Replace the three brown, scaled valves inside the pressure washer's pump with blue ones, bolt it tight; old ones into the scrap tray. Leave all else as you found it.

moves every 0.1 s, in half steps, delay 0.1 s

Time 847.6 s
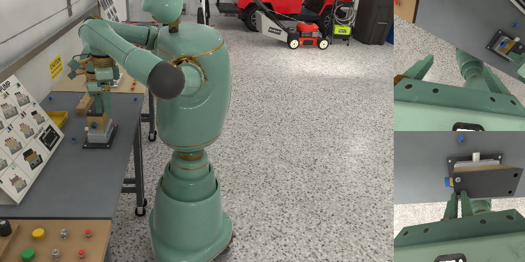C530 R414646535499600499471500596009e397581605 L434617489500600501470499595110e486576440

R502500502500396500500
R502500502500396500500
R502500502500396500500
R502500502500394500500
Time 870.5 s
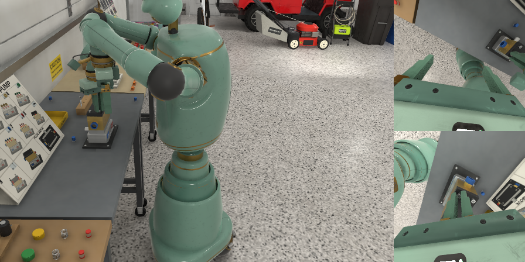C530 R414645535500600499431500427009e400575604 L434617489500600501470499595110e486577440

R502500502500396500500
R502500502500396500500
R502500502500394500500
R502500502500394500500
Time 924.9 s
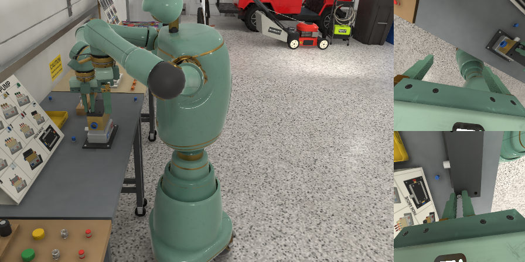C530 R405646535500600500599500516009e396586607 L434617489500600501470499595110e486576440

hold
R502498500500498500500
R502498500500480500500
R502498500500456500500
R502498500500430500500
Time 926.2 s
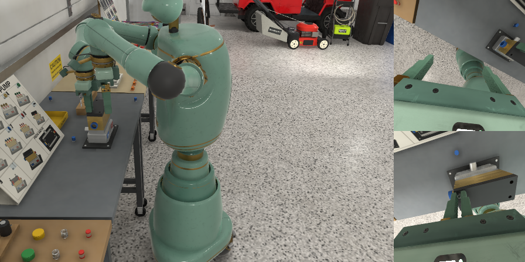C530 R405646534500600500491500600008e397581606 L434617489500600501470499595110e486576440

R500500502500394500500
R500500502500396500500
R500500502500396500500
R500500502500396500500
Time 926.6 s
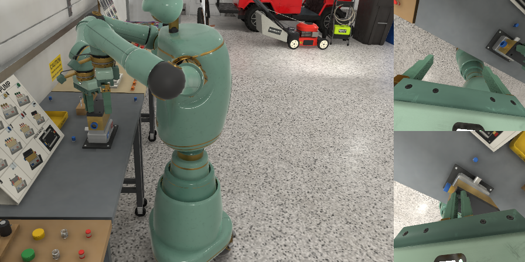C530 R405646534500600499422500563008e398578606 L434617488500600501470499595110e486576440

R500500500500396500500
R500500502500396500500
R500500502500396500500
R500500502500396500500
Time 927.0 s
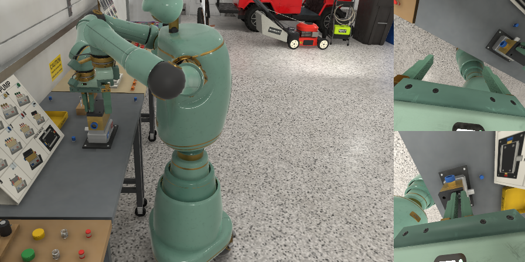C530 R405646535500600499401500488008e399577605 L434617489500600501470499595110e486576440

R502500500500396500500
R502500500500396500500
R502498500500394500500
R500498502500394500500
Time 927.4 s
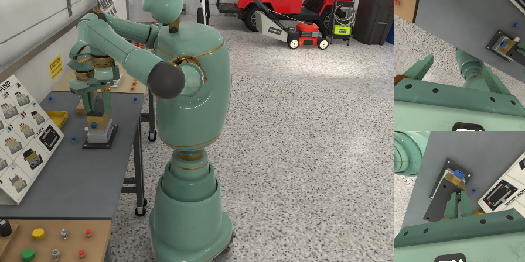C530 R405646535501600499439500421008e399575605 L434617489500600501470499595110e486576440

R500498500500396500500
R500500500500396500500
R500500500498396500500
R500500502500396500500
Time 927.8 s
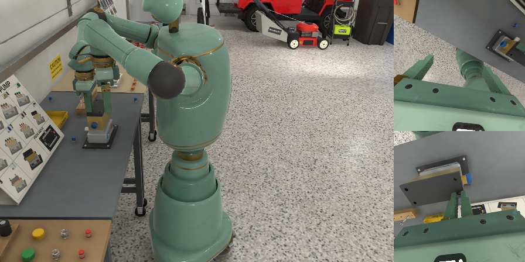C530 R405646535501600500515500401008e400574605 L434617489500600501470499595110e486576440

R500500502500398500500
R500500502500416500500
R500500502500438500509
R500500502500466500500
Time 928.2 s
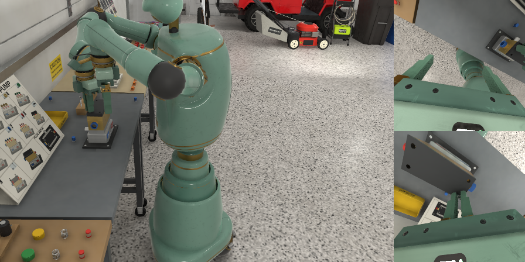C530 R405646535501600500577499436008e400574605 L434617489500600501470499595110e486576440

R500498500
hold
R502498500500502502500
R502500500500520502500
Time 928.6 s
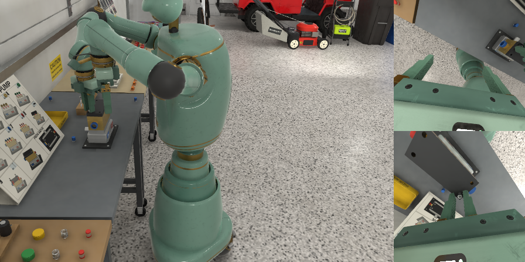C530 R405646535501600500586499449017e400574605 L434617489500600501470499595110e486576440

R502500502500544500500
R500500502500570498500
R500498500500592500500
R502498500500602500500
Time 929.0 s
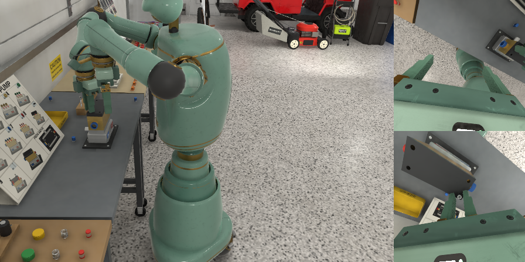C530 R405646535501600500566500425017e400574605 L434617489500600501470499595110e486576440

R502500500500604500500
R500500500500604500500
R500498500500604500500e494512503
R500498502500604500500e494512503
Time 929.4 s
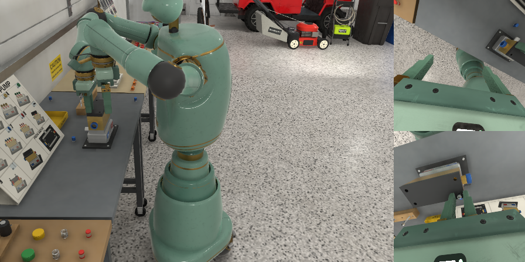C530 R405646535501600500493500400017e400574605 L434617489500600501470499595110e486576440

R500500502500606500500
R500498500500606500500
R502498500500604500500
R502500500500604500500
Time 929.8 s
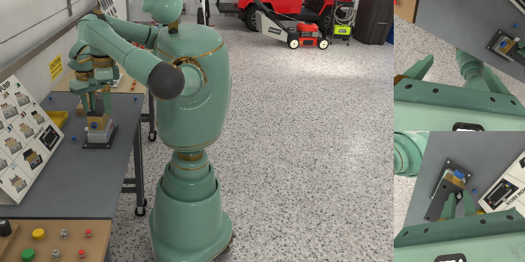C530 R405646535501600499423500436017e399576605 L434617489500600501470499595110e486577440

R500500500500604500500
R500498502500604500500
R502498502500604500500
R502500502500604500500
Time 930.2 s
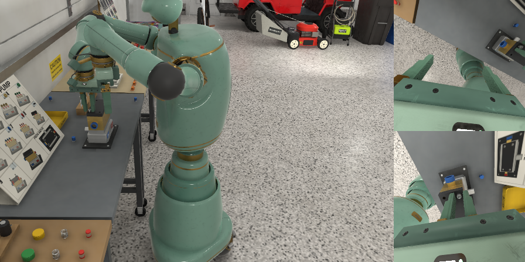C530 R405645534500600499400501510017e398578606 L434617489500600501470499595110e486577440

R500500500500604500500
R500500500500604500500
R500498500500604500500
R500498502500604500500
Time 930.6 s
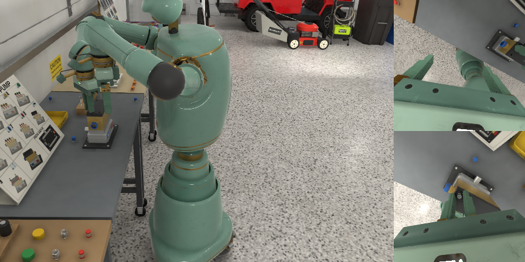C530 R405646534500600499437501578017e398579606 L434617489500600501470499595110e486577440

R502500502502606500500
R502500500502604500500
R500500500500604500500
R500500502500604500500
